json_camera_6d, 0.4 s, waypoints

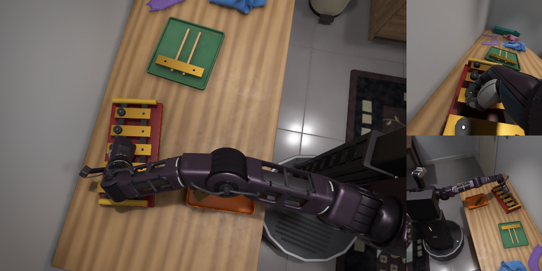R -268 36 826, -47 7 88, 28 -93 22, 11, tips 12 23 104, 12 55 106, 6 38 52, -9 36 47, -18 35 43. Base. Camera 892, -1 -25 -97
{"arm": {"position": [-0.268, 0.036, 0.826], "rotation": [-0.840, -0.348, -0.416, 0.276, -0.935, 0.225], "gripper": 0.011, "thumb": [0.012, 0.023, 0.104], "index": [0.012, 0.055, 0.106], "middle": [0.006, 0.038, 0.052], "ring": [-0.009, 0.036, 0.047], "little": [-0.018, 0.035, 0.043]}, "base": [0.000, 0.000, 0.000]}

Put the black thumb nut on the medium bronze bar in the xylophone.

{"arm": {"position": [-0.270, 0.037, 0.826], "rotation": [-0.875, -0.201, -0.441, 0.100, -0.965, 0.242], "gripper": 0.010, "thumb": [0.011, 0.022, 0.104], "index": [0.012, 0.056, 0.106], "middle": [0.006, 0.037, 0.053], "ring": [-0.009, 0.036, 0.047], "little": [-0.018, 0.035, 0.043]}, "base": [0.000, 0.000, 0.000]}
